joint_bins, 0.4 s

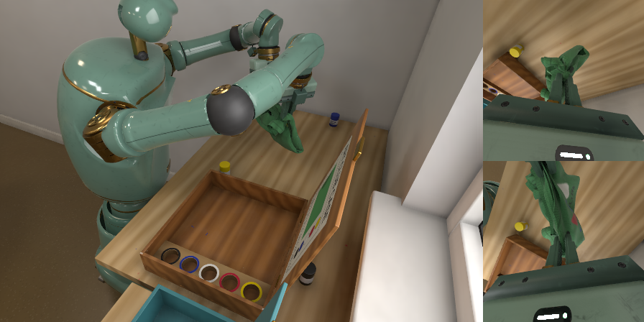R joints 130 21 -97 80 -91 104 -85, 553 -49 230, -8 23 -97, 94 35 1, 8. L joints 114 26 -71 101 142 -123 51, 510 61 231, 8 -19 -98, 93 36 1, 8. Torso joints 181. Base. Camera 421 -819 672, 0 78 -63, 100 1 1

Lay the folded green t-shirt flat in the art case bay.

129 147 135 163 124 114 201 11 122 119 136 109 139 112 80 13 128 128 128 128
